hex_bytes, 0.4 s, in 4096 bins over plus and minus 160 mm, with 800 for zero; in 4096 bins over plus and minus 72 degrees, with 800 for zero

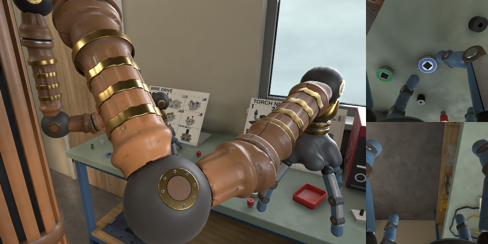R 290 399 519, 0 100 0, 96 0 27, 195, tips 0 -110 179, 109 0 179, 0 109 179, -109 0 179. L -102 574 1023, 0 100 0, -83 0 56, 53, tips 0 36 179, 143 0 160, 0 -36 179, -146 0 158. Base. Camera 606, 0 35 94, 100 1 0

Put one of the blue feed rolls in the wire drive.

8008008008008008000008008008008008008008008008008008008007ED7FF87A8077F880FBA680080080080D8007F1800800800800800800800800800
